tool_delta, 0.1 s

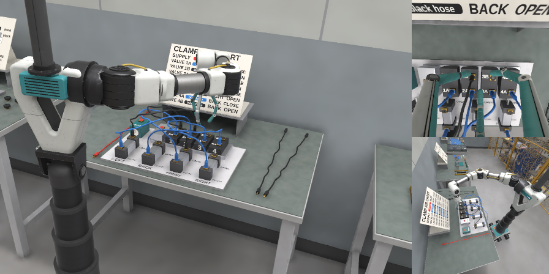R 22 837 1666, 0 100 -1, 66 0 -75, 54, tips 0 -34 199, 29 17 199, -29 17 199. Base. Camera 1803, 2 48 87, 100 -5 0

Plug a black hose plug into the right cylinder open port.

R523520472500501505501t500500500i500500500m500500500 B500500500
